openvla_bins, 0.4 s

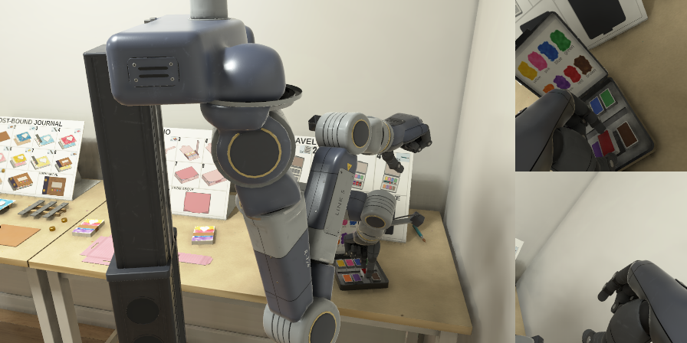R 295 -31 863, 49 58 65, 60 -76 23, 25, tips 15 19 125, 15 75 125, 6 43 74, -10 40 66, -22 39 59. L 279 252 1123, 2 96 27, 6 27 -96, 16, tips 15 -25 124, 15 -67 125, 7 -45 63, -10 -43 56, -22 -41 51. Base. Camera 695, -2 -93 -37

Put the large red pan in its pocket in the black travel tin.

128 128 128 128 128 128 67 128 128 128 128 128 128 128 128 128 128 128 128 128 128 128 129 136 131 128 125 127 4 128 128 128 128 128 128 128 128 128 128 128 128 128 128 128 128 128 128
